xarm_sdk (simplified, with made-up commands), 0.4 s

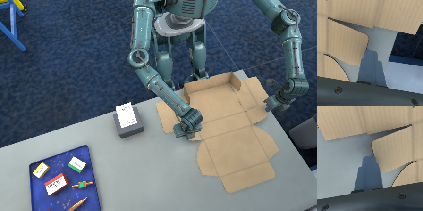R 605 -248 54, -1 -1 -100, 5 100 -1, 0. L 628 191 55, 3 1 -100, 4 100 1, 0. Base. Camera 781 -430 876, -39 13 -91, 33 94 -1
right.set_servo_cartesian([605.1, -248.3, 54.2, -179.4, -0.3, 177.0])
right.set_gripper_position(0)
left.set_servo_cartesian([627.5, 190.8, 54.7, 179.5, 1.7, 177.5])
left.set_gripper_position(0)
base.move(0.0, 0.0, 0.0)

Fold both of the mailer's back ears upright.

right.set_servo_cartesian([606.8, -218.5, 80.4, -180.6, -0.1, 177.0])
left.set_servo_cartesian([625.9, 160.8, 80.9, 180.9, 0.7, 176.7])
base.move(-0.1, 0.0, 0.0)
